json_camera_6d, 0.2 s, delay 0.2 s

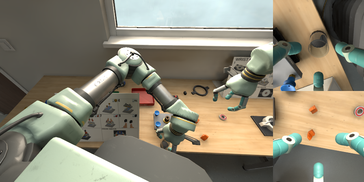R 417 49 510, 0 66 75, 94 26 -23, 60, tips 0 -38 146, 33 19 147, -33 19 146. L 160 250 545, 0 66 75, 3 75 -66, 60, tips 0 38 147, 33 -19 146, -33 -19 146. Base. Head 21 49. Camera 1523, 0 -66 -75
{"right": {"position": [0.417, 0.049, 0.510], "rotation": [0.350, -0.701, 0.621, 0.937, 0.262, -0.232], "gripper": 0.060, "thumb": [0.000, -0.038, 0.146], "index": [0.033, 0.019, 0.147], "middle": [-0.033, 0.019, 0.146]}, "left": {"position": [0.160, 0.250, 0.545], "rotation": [0.999, -0.022, 0.025, 0.033, 0.753, -0.657], "gripper": 0.060, "thumb": [0.000, 0.038, 0.147], "index": [0.033, -0.019, 0.146], "middle": [-0.033, -0.019, 0.146]}, "base": [0.000, 0.000, 0.000], "head": [0.369, 0.849]}

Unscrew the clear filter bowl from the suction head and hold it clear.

{"right": {"position": [0.415, 0.048, 0.511], "rotation": [0.349, -0.701, 0.621, 0.937, 0.261, -0.232], "gripper": 0.060, "thumb": [0.000, -0.037, 0.147], "index": [0.033, 0.019, 0.146], "middle": [-0.032, 0.019, 0.147]}, "left": {"position": [0.157, 0.248, 0.547], "rotation": [0.999, -0.022, 0.025, 0.033, 0.753, -0.657], "gripper": 0.060, "thumb": [0.000, 0.038, 0.147], "index": [0.033, -0.019, 0.146], "middle": [-0.033, -0.019, 0.146]}, "base": [0.000, 0.000, 0.000], "head": [0.368, 0.849]}
